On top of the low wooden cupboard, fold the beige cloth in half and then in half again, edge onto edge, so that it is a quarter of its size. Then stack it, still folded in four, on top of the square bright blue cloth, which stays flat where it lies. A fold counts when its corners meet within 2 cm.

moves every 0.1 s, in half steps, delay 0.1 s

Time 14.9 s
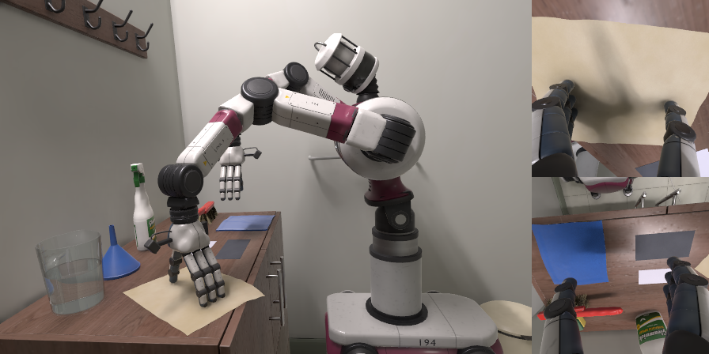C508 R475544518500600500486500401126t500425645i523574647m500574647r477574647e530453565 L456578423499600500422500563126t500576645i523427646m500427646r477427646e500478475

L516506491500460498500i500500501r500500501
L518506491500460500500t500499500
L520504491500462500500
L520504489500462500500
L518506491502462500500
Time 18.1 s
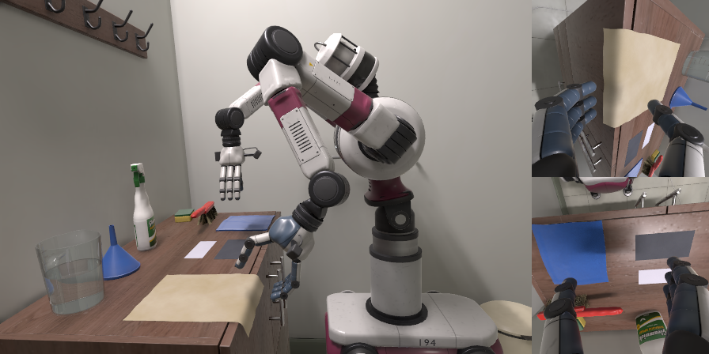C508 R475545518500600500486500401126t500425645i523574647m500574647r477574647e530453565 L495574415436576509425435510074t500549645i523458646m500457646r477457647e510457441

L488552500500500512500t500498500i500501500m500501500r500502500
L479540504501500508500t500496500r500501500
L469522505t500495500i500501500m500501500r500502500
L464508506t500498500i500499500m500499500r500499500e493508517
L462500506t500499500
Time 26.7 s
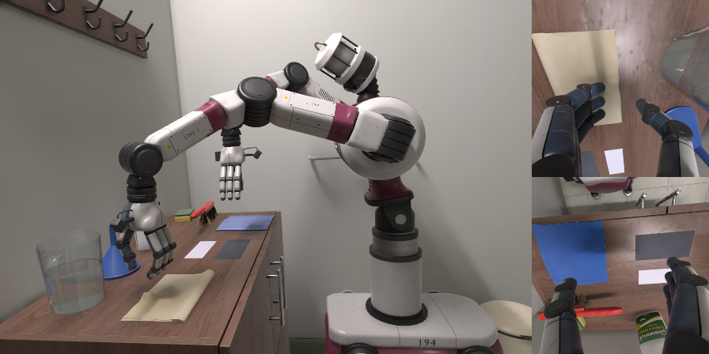C508 R475544518500600500486500401126t500425645i523574647m500574647r477574647e530453565 L433565423491600502408491539044t500532645i523470646m500470646r477470647e498478465

L525500496496568497500e506484499
L527500497497568495500e507482493
L527500497497568495500e510478491
L527500495496568497500
L527502497496568497500
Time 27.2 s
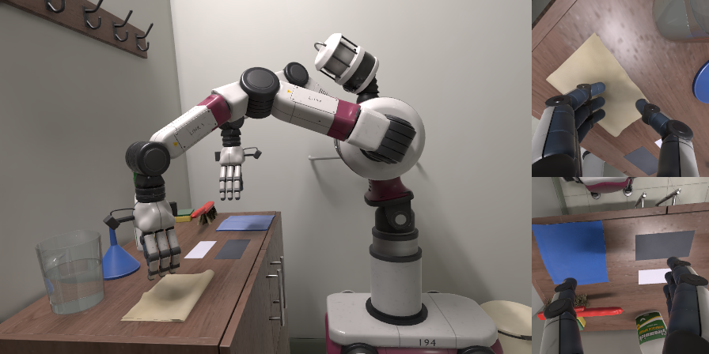C508 R475544518500600500486500401126t500425645i523574647m500574647r477574647e530453565 L439565423495600503442495581044t500532645i523470646m500470646r477470647e499474464

L527500497496568497500
L527500497497566495500
L525500496496564497500
L523500496496558497500
L517500497496542497500
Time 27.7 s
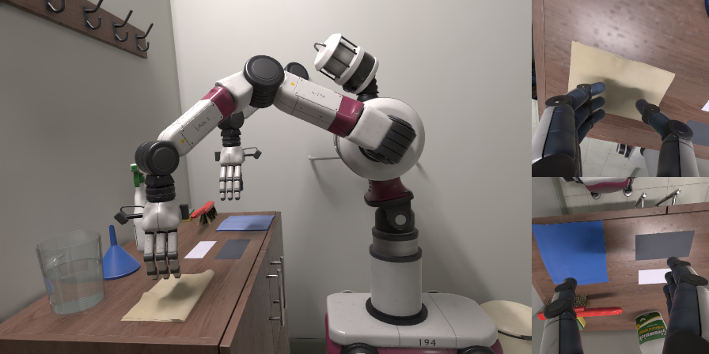C508 R475544518500600500486500401126t500425645i523574647m500574647r477574647e530453565 L446566421499600501502499600044t500532645i523470646m500470646r477470647e503466460

L510500500498526498500
hold
hold
L500500500500500500500
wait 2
L497522504t500509500i500491500m500492500r500491500
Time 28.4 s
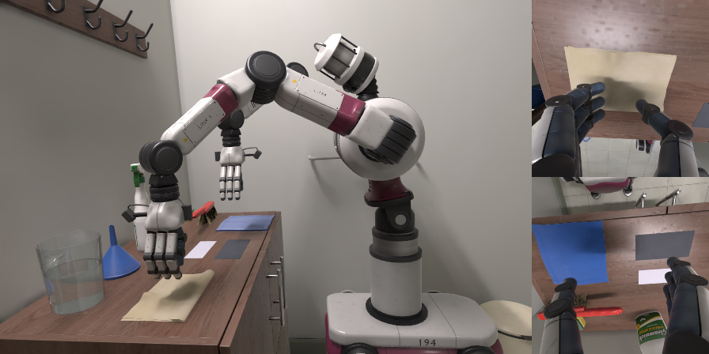C508 R475544518500600500486500401126t500425645i523574647m500574647r477574647e530453565 L448566421500600500514500599044t500532645i523470646m500470646r477470647e503465460

L495542507498498500500t500517500i500483500m500483500r500483500
L495548507t500522500i500478500m500478500r500478500
L495540505e488526508
L500534502
L500528502
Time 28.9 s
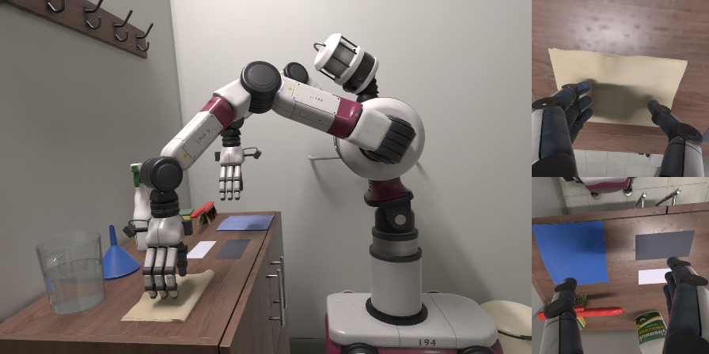C508 R475544518500600500486500401126t500425645i523574647m500574647r477574647e530453565 L447575423500600499514501599085t500551645i523449647m500449647r477449647e500471460

L500518500m500499500
hold
hold
L500502500
hold
hold
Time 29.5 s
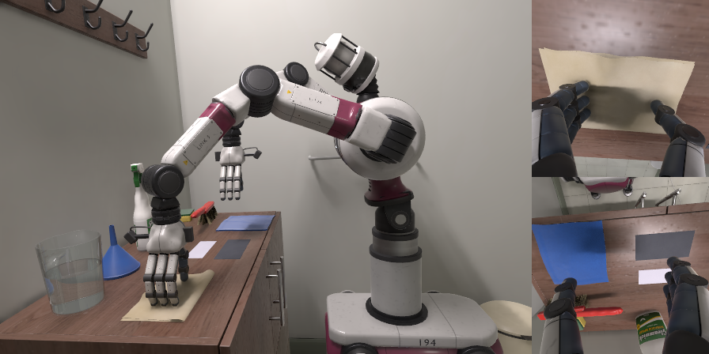C508 R475544518500600500486500401126t500425645i523574647m500574647r477574647e530453565 L447578423500600499514501599089t500554645i523447646m500447647r477447647e499473460

hold
L502500500502498500500
L506502499502492500500
L513504496500484500500
L519504495500474500500
L525504494502466500500
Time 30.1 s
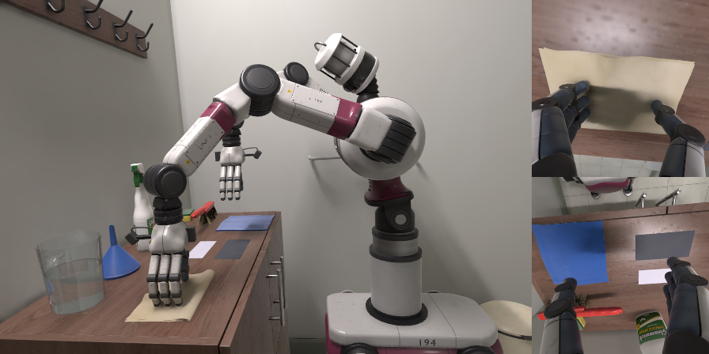C508 R475544518500600500486500401126t500425645i523574647m500574647r477574647e530453565 L448578422500600499506501600090t500554645i523447646m500447647r477447647e500473461

L528504493502462500500
L530504493502462500500
L527504495502462500500
L523504494502462498500
L521504494502462498500
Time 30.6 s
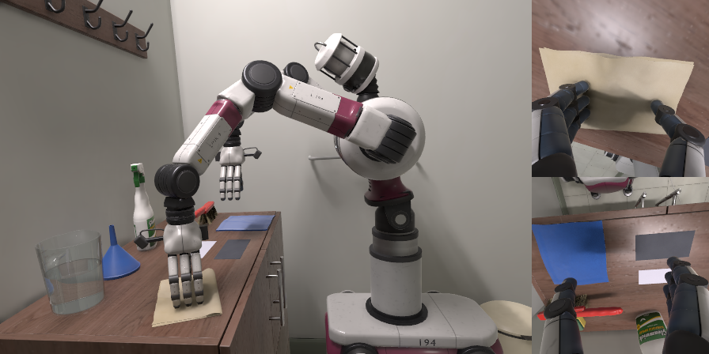C508 R475544518500600500486500401126t500425645i523574647m500574647r477574647e530453565 L455578421499600500473500596090t500554645i523447646m500447646r477447646e501470463

L519504495502462500500
L517504497502462500500
L515506496502462500500
L513504496500462500500
L513504496500462500500
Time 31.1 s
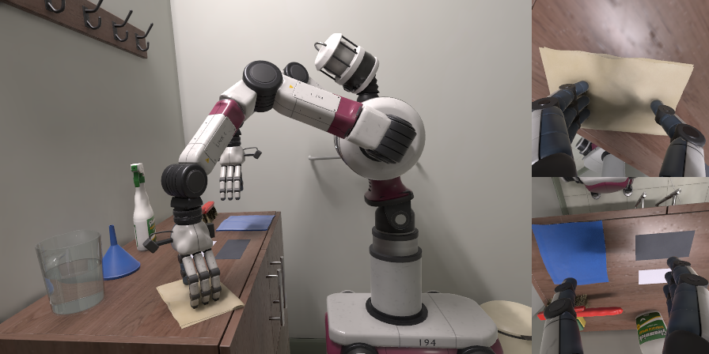C508 R475544518500600500486500401126t500425645i523574647m500574647r477574647e530453565 L460578419500600499440500580090t500554645i523447646m500447646r477447646e501470466

L513504496502462500500i500500501
L515504496502462500500
L517506497502462500500
L517506497502462500500
L517504497502462500500i500499500
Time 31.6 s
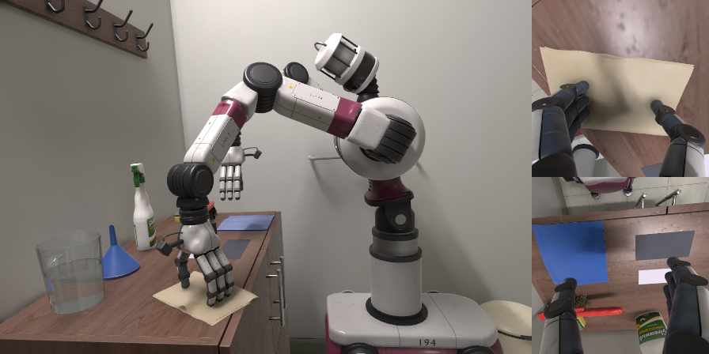C508 R475544518500600500486500401126t500425645i523574647m500574647r477574647e530453565 L463578419500600499419500559090t500554645i523448647m500447646r477447646e502470468

L519506497502462500500m500500501
L519506497502462500500
L519504497502462500500
L519504497502462502500
L516506499502464502500
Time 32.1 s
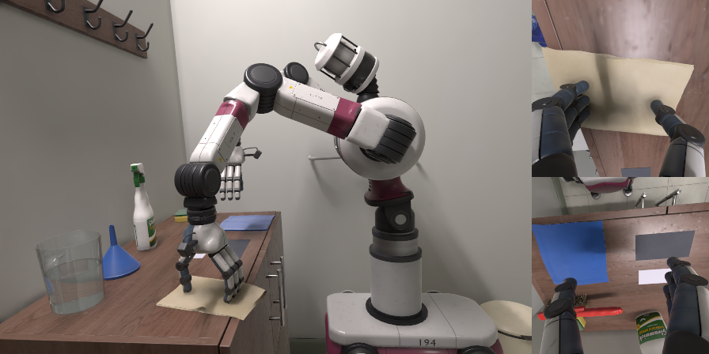C508 R475544518500600500486500401126t500425645i523574647m500574647r477574647e530453565 L467578418500600500404500530090t500554645i523447647m500447647r477447647e502470470

L514506500502474500500
L508504499502484500500
L504504499500492502500
L502504500500496502500m500501499
hold
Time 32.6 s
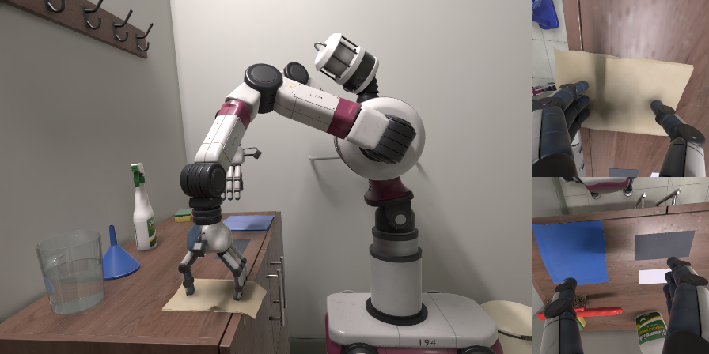C508 R475544518500600500486500401126t500425645i523574647m500574647r477574647e530453565 L470578418500600499401500513090t500554645i523447647m500447647r477447647e502470471

hold
hold
Lt500501500i500499499
hold
hold
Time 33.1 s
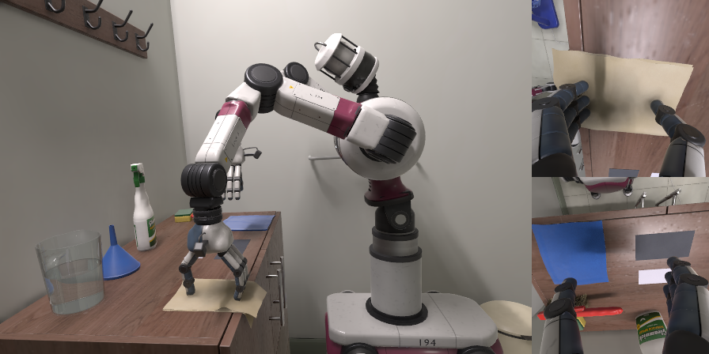C508 R475544518500600500486500401126t500425645i523574647m500574647r477574647e530453565 L470578418500600500401500513090t500554645i523447646m500447646r477447647e502470471

hold
Li500500501
L498502500i500501501m500500501
hold
Li500501500
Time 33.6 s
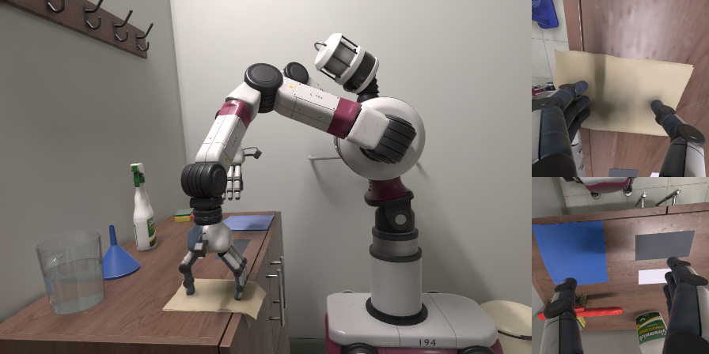C508 R475544518500600500486500401126t500425645i523574647m500574647r477574647e530453565 L470578418500600500401500513090t500555645i523446647m500447647r477447647e502470471

Lr500501500
hold
Li500501500
hold
L502494500501500504500t500495500i500506500m500505500r500505500
L511472498502500513500t500490500i500511500m500510500
L523454496504500525500i500505500r500505500
L548456492505502539500t500498500i500505500m500504500r500505500
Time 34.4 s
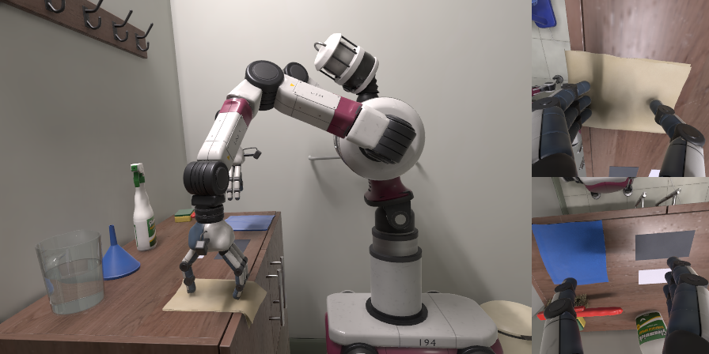C508 R474545518500600500486500401126t500425645i523574647m500574647r477574647e530453565 L471575417494600501401494513079t500549645i523453647m500453647r477451647e506462468

L569468489508502550500t500501500i500503500m500503500r500505500e586382379
L579484491508500548500t500501500r500505500e581414374
L578494495507502542500t500498500r500503500e545464414
L568500495505502541500t500496500e510500443
L554510491505502541500t500497500i500502500m500502500r500502500e487528433
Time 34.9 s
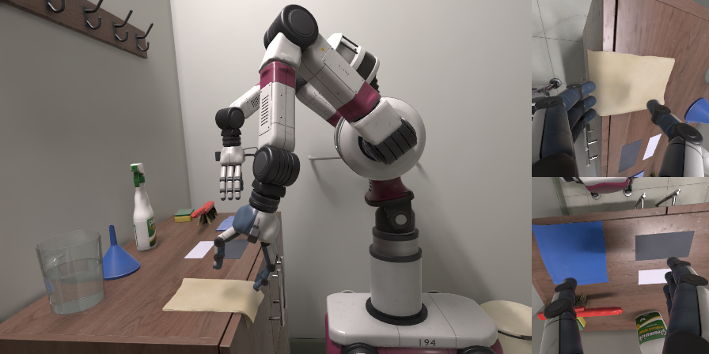C508 R475544518500600500486500401126t500425645i523574647m500574647r477574647e530453565 L488569416456589508411455512073t500548645i523457647m500457647r477457646e520445444

L546528490503500539500i500501500m500500499r500501500
L526548490503500531500t500498500i500501500m500501500r500501500
L505562497501500520500i500499500m500499500r500499500
L490560500502500514500t500499500
L481550503502500511500
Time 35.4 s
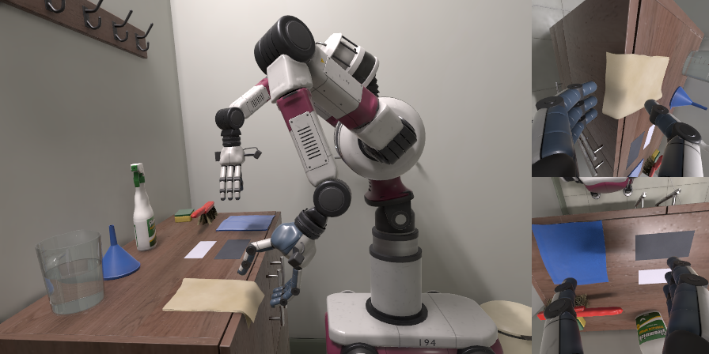C508 R475544518500600500486500401126t500425645i523574647m500574647r477574647e530453565 L495577414434574510426433510070t500545645i523458647m500458647r477458647e514458427

L473530503501500506500
L464514506
L460504507
L462500506
L477500504
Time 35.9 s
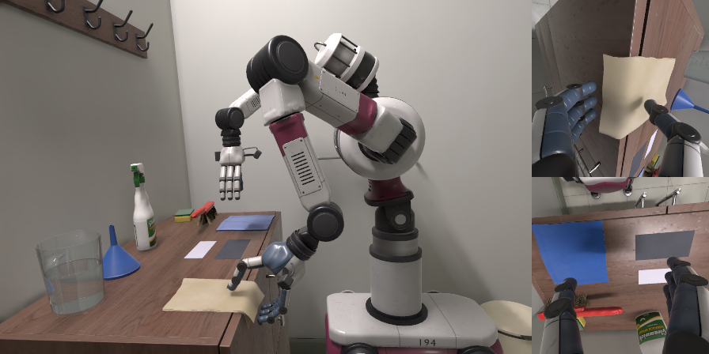C508 R475544518500600500486500401126t500425645i523574647m500574647r477574647e530453565 L486584416430571510430430510070t500545645i523457647m500457647r477457646e510466424

hold
hold
hold
hold
L508492499t500498500i500503500m500502500r500503500
L514484498t500489500i500511500m500511500r500511500
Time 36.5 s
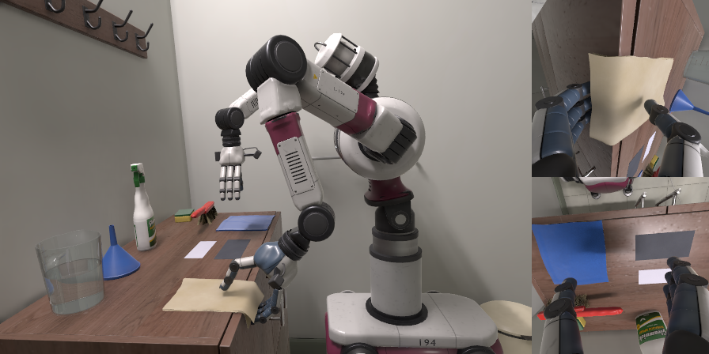C508 R475544518500600500486500401126t500425645i523574647m500574647r477574647e530453565 L484584416430571510430430510070t500545645i523457647m500457647r477457646e510466425

L515484496t500488500i500512500m500512500r500512500
L513490498t500488500i500512500m500512500r500512500
L511494498t500488500i500512500m500512500r500512500
L513494498t500488500i500512500m500512500r500512500
L514492498t500488500i500512500m500512500r500512500
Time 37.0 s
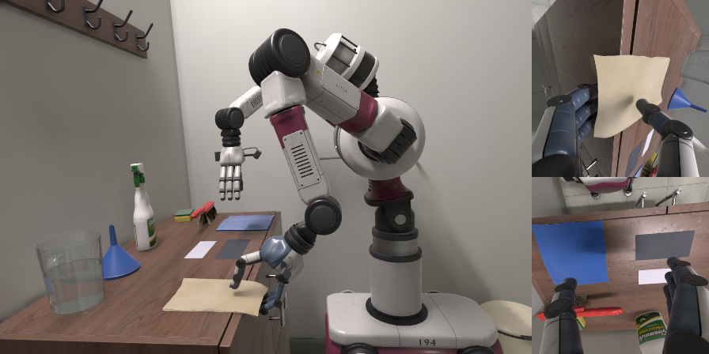C508 R475544518500600500486500401126t500425645i523574647m500574647r477574647e530453565 L488581415430571510430430510040t500531645i523473647m500473647r477473647e512463425

L514492498t500487500i500511500m500511500r500512500
L514494498t500497499i500501499m500502499r500501499
L513494498t500494498i500503499m500504499r500503499
Lt500499500i500501500m500501500r500501500
L502498498t500495499i500503500m500503500r500503500
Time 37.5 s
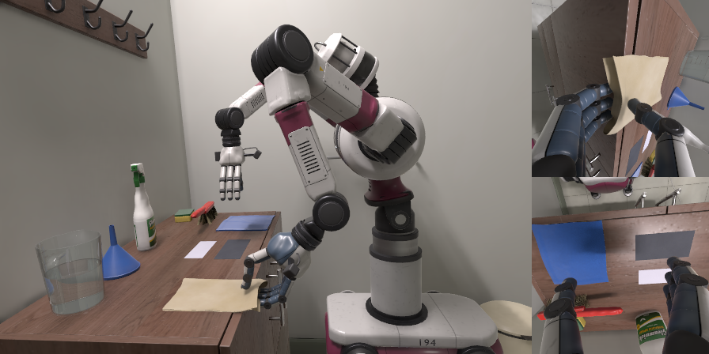C508 R475544518500600500486500401126t500425645i523574647m500574647r477574647e530453565 L492579415430571510430430510018t500519644i523483646m500483646r477483646e513462424

Lt500495499i500503500m500503500r500503500
Lt500498500i500502500m500502500r500502500
hold
Lt500498501i500502500m500502500r500502500
Lm500503499
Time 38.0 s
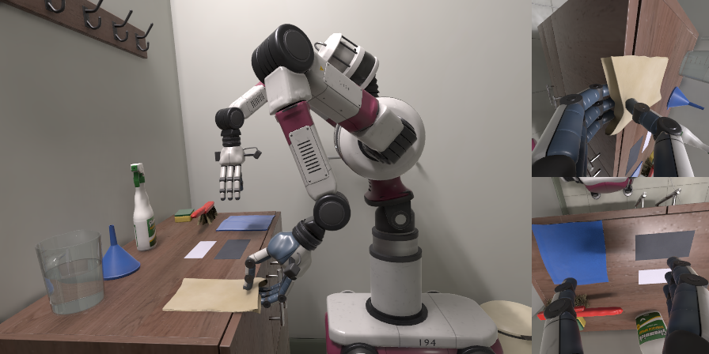C508 R475544518500600500486500401126t500425645i523574647m500574647r477574647e530453565 L492579415430571510430430510012t500516644i523486646m500486646r477486646e514462424

hold
Lt500497500m500503500
Lt500496500
Lt500496499
Lt500496499m500504499
